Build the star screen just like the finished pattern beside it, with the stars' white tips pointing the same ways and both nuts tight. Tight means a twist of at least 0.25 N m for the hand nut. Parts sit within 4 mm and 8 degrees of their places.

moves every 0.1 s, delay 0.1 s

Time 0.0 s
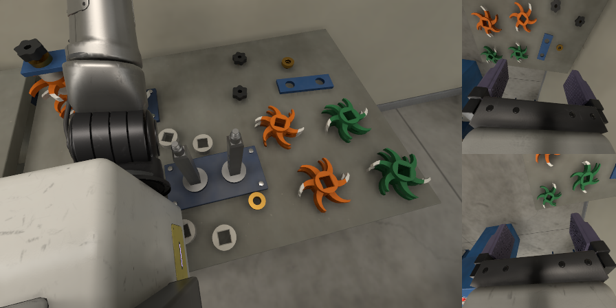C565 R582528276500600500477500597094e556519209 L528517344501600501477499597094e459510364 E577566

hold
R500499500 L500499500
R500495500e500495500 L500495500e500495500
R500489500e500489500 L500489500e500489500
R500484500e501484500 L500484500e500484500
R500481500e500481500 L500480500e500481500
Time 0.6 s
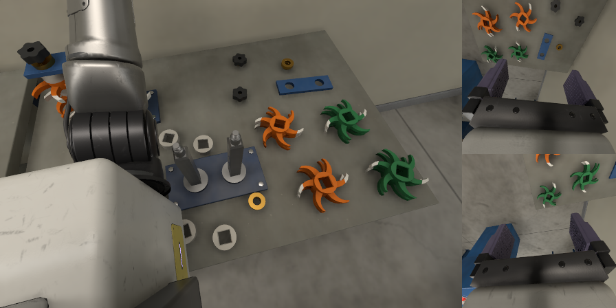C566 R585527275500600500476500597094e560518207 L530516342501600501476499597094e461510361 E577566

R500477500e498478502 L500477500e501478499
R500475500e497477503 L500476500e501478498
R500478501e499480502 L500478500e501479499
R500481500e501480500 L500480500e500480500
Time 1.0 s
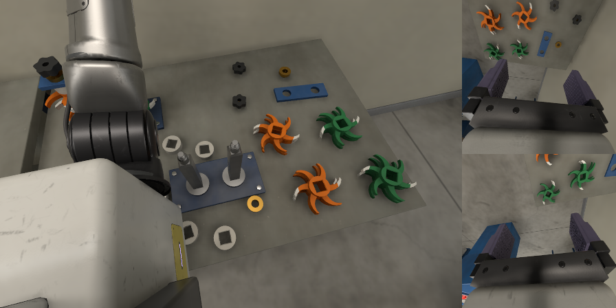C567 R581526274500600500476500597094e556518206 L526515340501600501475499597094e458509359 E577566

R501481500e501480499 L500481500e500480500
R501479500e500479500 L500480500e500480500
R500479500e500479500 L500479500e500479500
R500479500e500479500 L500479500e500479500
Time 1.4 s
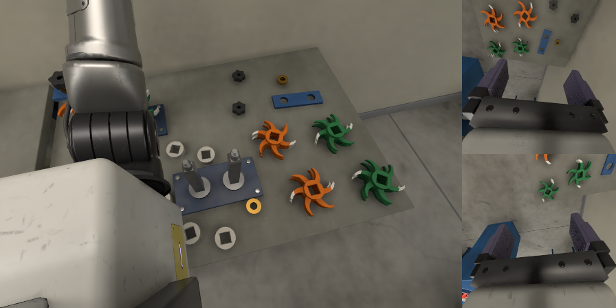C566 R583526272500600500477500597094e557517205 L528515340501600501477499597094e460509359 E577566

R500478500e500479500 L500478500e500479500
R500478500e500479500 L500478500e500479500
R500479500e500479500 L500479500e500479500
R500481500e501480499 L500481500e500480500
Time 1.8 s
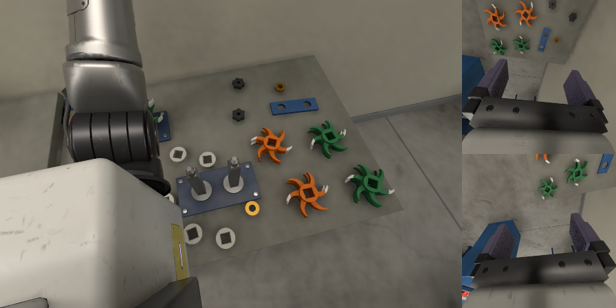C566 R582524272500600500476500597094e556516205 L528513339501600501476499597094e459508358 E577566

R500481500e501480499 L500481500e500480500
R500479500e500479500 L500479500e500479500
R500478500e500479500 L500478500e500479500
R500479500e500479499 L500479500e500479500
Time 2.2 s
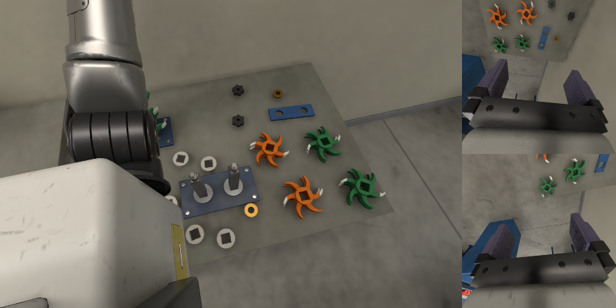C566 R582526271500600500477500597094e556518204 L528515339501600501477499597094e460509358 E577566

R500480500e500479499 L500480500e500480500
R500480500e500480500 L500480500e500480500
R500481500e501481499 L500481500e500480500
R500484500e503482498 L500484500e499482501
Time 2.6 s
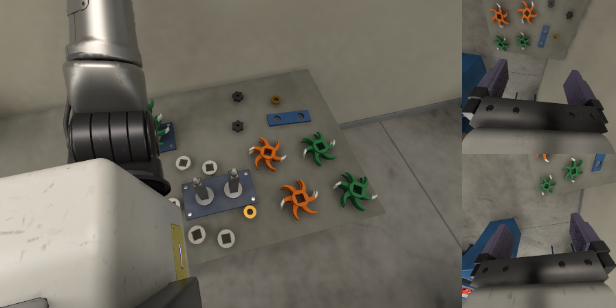C565 R584527278500600500476500597094e558519211 L530516345501600501476499597094e462510364 E577566

R500489500e503486497 L500489500e499486502
R500495500e502492498 L500494500e499492501
hold
hold
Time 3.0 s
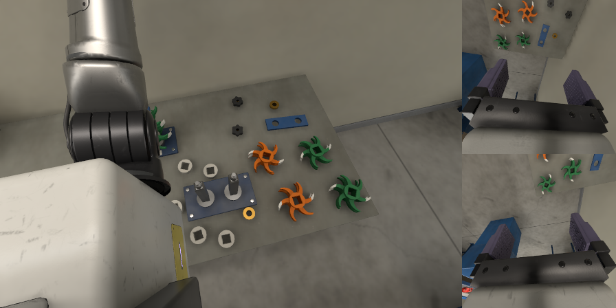C566 R582528273500600500477500597094e556519205 L528517340501600501477499597094e459510360 E577566

hold
hold
R500499500
R500498500 L500499500
R500495500e500495500 L500495500e500495500
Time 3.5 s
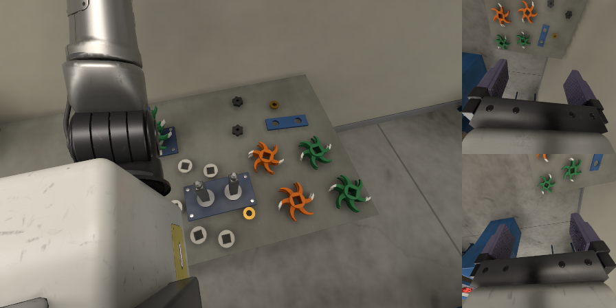C566 R582528273500600500477500597094e556519205 L528517340501600501477499597094e459510360 E577566

R500490500e500490500 L500490500e500490500
R500485500e500485500 L500485500e500485500
R500481500e499482501 L500481500e501482500
R500476500e498479502 L500476500e501479499
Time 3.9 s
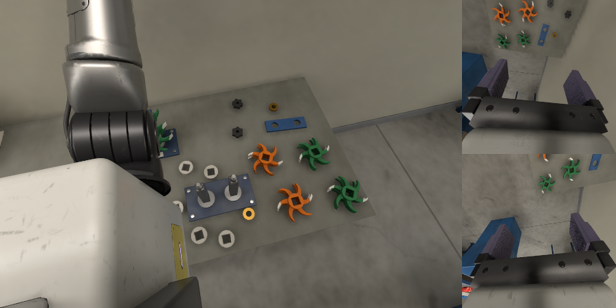C566 R580528273500600500477500597094e554521206 L526517341501600501477499597094e457512361 E577566

R500475500e498478502 L500475500e501477498
R500478500e499479501 L500478500e500479499
R500481500e500480500 L500481500e500481500
R500481500e500480500 L500481500e500481500
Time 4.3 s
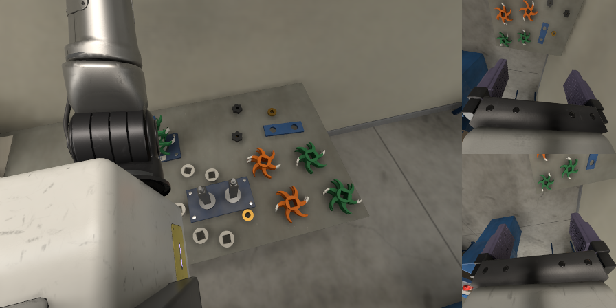C566 R583524274500600500477500597094e557517207 L529513341501600501477499597094e460509361 E577566

R501481500e501481500 L500481500e500481500
R501480500e500480500 L500480500e500480500
R500479500e500479500 L500479500e500480500
R500480500e501480499 L500480500e500480500
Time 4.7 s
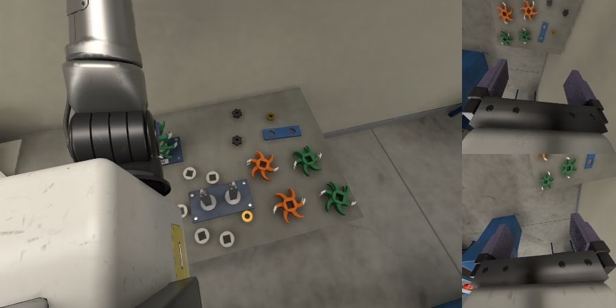C566 R585526275500600500476500597094e559519208 L531514342501600501476499597094e462510361 E577566

R500480500e501480500 L500480500e500480500
R500479500e500480500 L500479500e500480500
R500478500e499479500 L500479500e500479500
R500479500e500479500 L500480500e500479500
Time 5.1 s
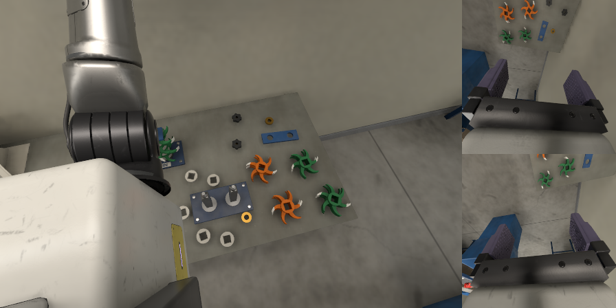C567 R580525271500600500477500597094e554518205 L526513339501600501477499597094e458509358 E577566

R500480500e500479499 L500480500e500479500
R500480500e500479500 L500479500e500479500
R500480500e501480499 L500480500e500480500
R500480500e500480500 L500480500e500480500
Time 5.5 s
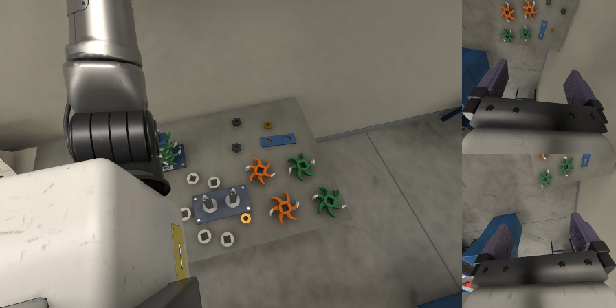C566 R581526273500600500477500597094e555519206 L527515340501600501477499597094e459510360 E577566

R500480500e500480500 L500480500e500480500
R500480500e500480500 L500480500e500480500
R500482500e501481499 L500482500e500481501
R500486500e503483497 L500486500e499483502
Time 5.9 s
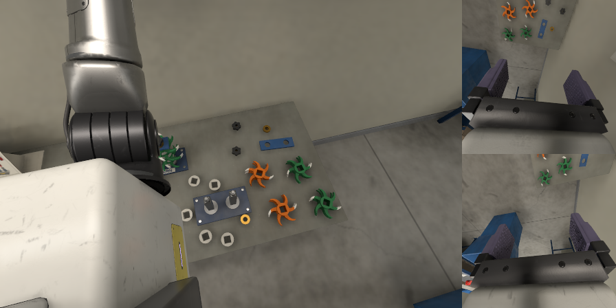C566 R581527273500600500476500597094e556520206 L527516340501600501476499597094e458511359 E577566

R500491500e503489497 L500491500e499488502
hold
hold
hold
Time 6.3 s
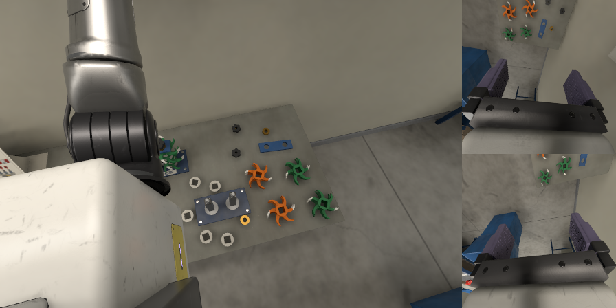C565 R581528274500600500476500597094e557518206 L526516341501600501476499597094e458510361 E577566

hold
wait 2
B500500503
B501500509
B503500517
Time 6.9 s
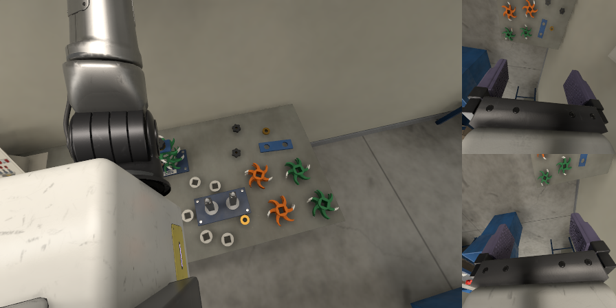C565 R581527274500600500476500597094e556518206 L526516341501600501476499597094e457510361 E577566

B504500523
B505500529
B505500536
B506499542
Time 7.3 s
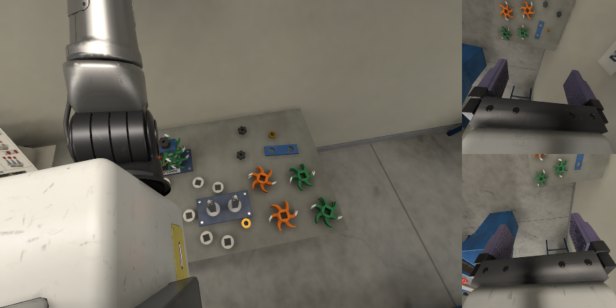C566 R586527276500600500475500597094e562518208 L531516343501600501475499597094e462510361 E577566

B508499547
B509499552
B510498558
B511498563
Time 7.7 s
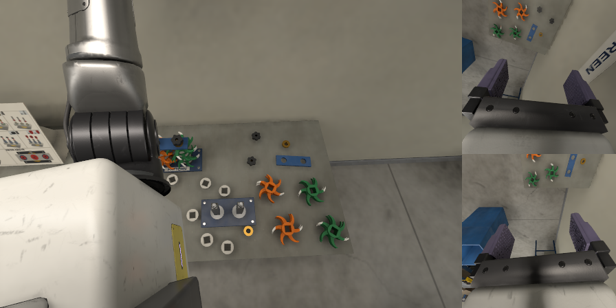C566 R582529273500600500475500597094e558520204 L527518339501600501475499597094e458511357 E577566

B512497567
B513496571
B513495574
B513494576
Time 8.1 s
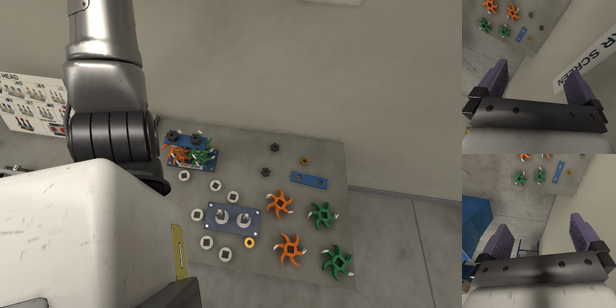C566 R583525275500600500474500597094e560516206 L527514341501600501474499597094e458508359 E577566

B514493579
B515492581
B514491582
B513489583
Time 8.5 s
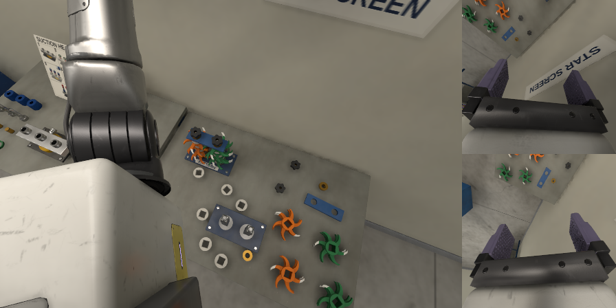C566 R582527278500600500473500596094e559518209 L525516343501600501473499596094e456510361 E577566

B513489583
B512488583
B511487582
B510488581
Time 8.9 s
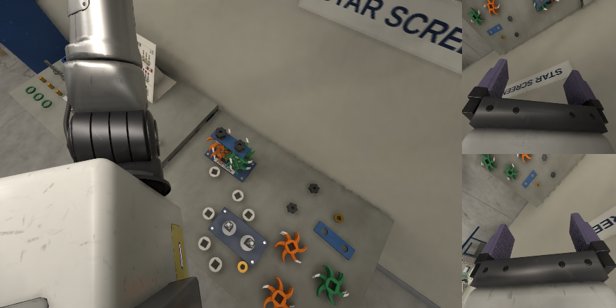C566 R584529278500600500470500596094e565521212 L526518342501600501470499595094e452512356 E577566

B508488578
B507487576
B507487573
B506488569
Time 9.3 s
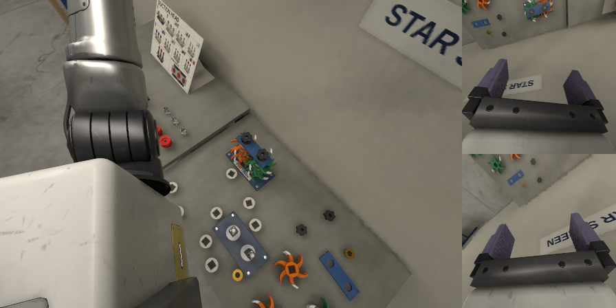C566 R578530276500600500474500597094e555521207 L522519341501600501474499597094e453513359 E577566

B504489566
B503490562
B502491557
B501492551
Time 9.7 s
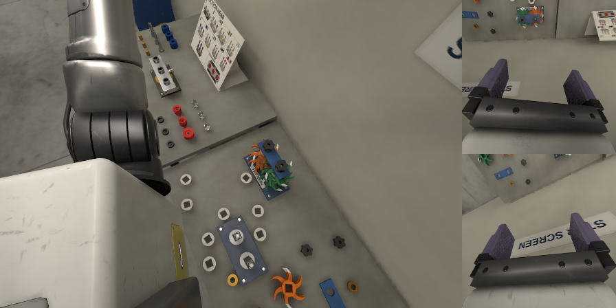C566 R581530276500600500475500597094e558521208 L526519342501600501474499597094e457512360 E577566

B501493545
B501494540
B501495534
B500496528
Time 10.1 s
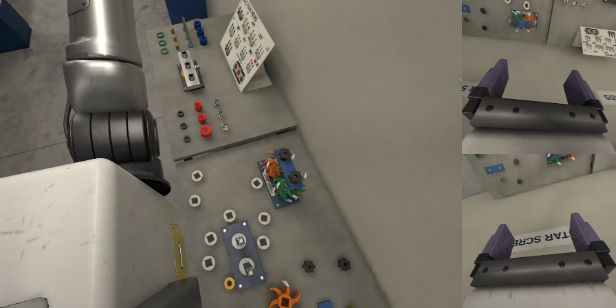C566 R582528272500600500475500597094e558519204 L527517338501600501475499597094e458510357 E577566

B500497521
B500498515
B500499508
hold
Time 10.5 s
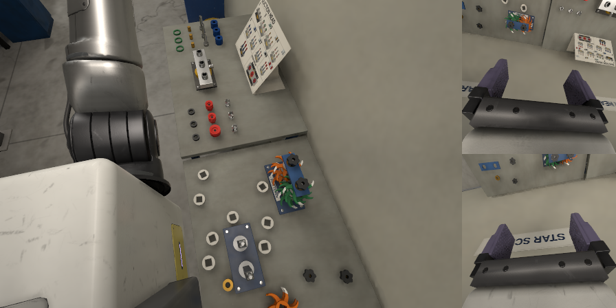C566 R583530272500600500477500597094e557522204 L529519340501600501477499597094e460513360 E577566

hold
hold
hold
hold
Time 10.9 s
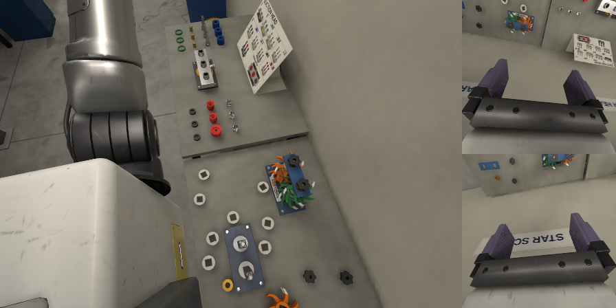C566 R583530272500600500477500597094e557522204 L529519339501600501477499597094e461513360 E577566

E495500
E476500
E448500
E415500
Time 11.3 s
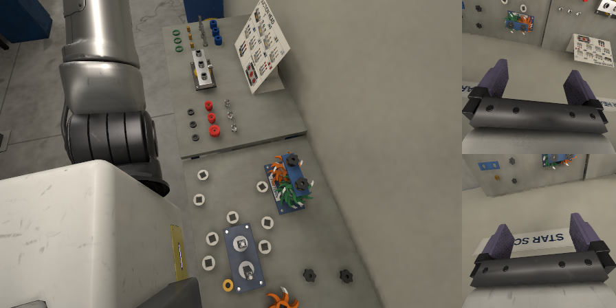C566 R582530273500600500476500597094e558522205 L528519340501600501476499597094e459513359 E574566

E386500
E364500
E351500
E348500
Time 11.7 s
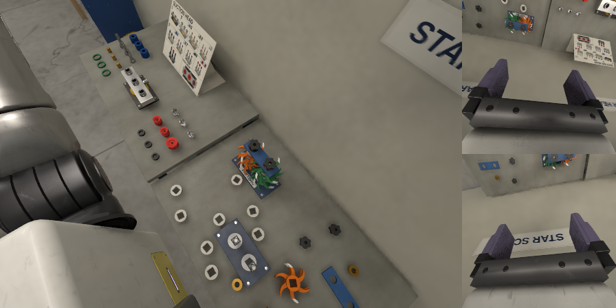C566 R558529300500600500442500581094e560520227 L482518341500600502441499581094e411511334 E550566

E356500
E374500
E400500
E434500
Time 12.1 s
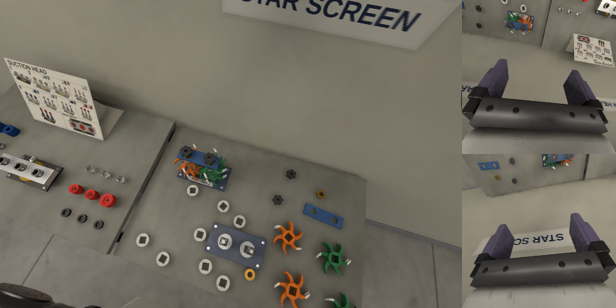C566 R505525328500600500404500529094e551516272 L419514315499600501404499528094e368508265 E513566

hold
hold
hold
hold
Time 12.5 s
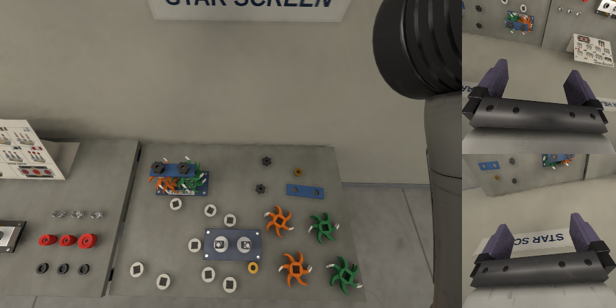C566 R479523325500600500400500500094e540514285 L402512287499600501400499499094e367506225 E500566

hold
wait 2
R500500500500477500473e502491495 L499513505500504500473e494511508
R500500500500453500500e503483490 L497527511499509500500e487524516
R500500500500446500500e502485490 L495539515499513500500e485529517
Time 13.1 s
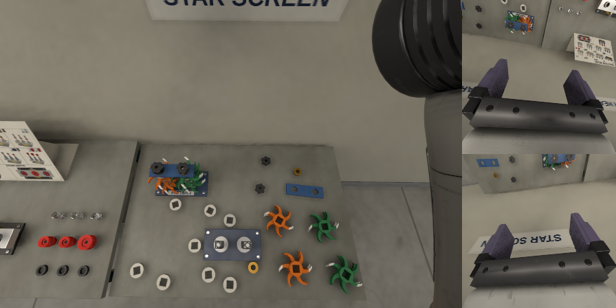C566 R479523325500600500401500485094e540513284 L401514287499600501400499501094e366508225 E500566

R501501499500449500500 L494546518499516500500e487527513
R507507493500465500500e518496500 L493549519499517501500e490523510
R514515487500481500500e533495501 L493550520499518501500e492521509
R522522481500487500500e544500504 L494549520499518501500e494519509
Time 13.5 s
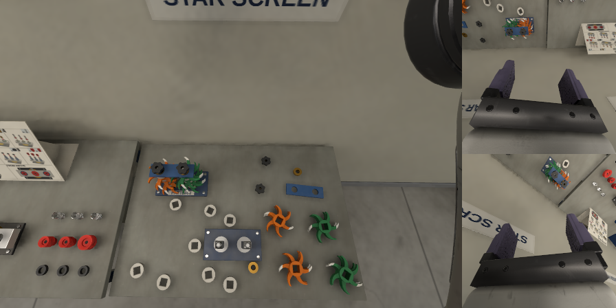C566 R479525324500600500435500424078e543509282 L398534295498600500403498524070e360519231 E500566

R526526478500486501500 L493548519499517501500e495518509
R527528478500484501500 L493548519500517502500e496517509
R527530479500484501500 L493548519500517502500e497516510
R528531482500485500500 L493548519500518502500e498515511
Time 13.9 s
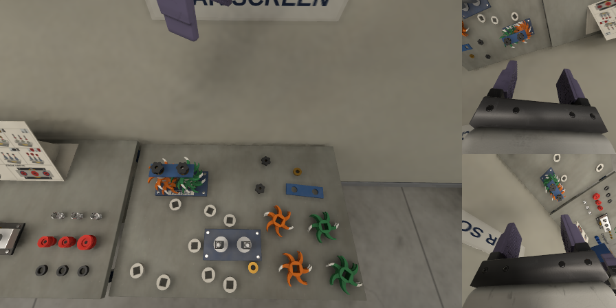C566 R490536315499600500454500411067e563511284 L395556304496600499413497549067e358527236 E500566

R528532484499485500500 L493549520501518502500
R527533485499484500500 L492549520501518502500e498521513
R527533487499484499500 L492549520501518502500
R528534488500484499500 L492549519502518502500e500522514
